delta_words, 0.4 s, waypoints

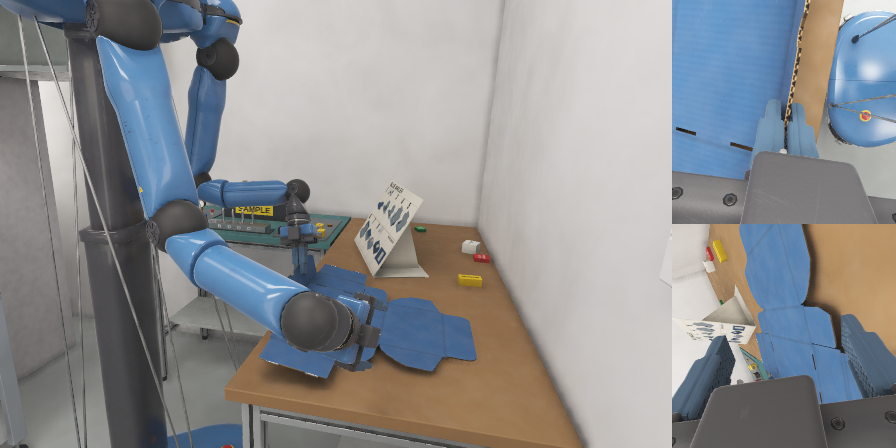R 74 370 650, 45 50 74, -27 87 -42, 92. L -84 404 1042, 9 89 -45, -96 21 21, 7. Base. Camera 507, 1 25 97, 100 -3 0

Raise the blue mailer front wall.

L left 16 up 18 away 2 tipnear 1 ccw 1 tipright 4 close 6 B500500500
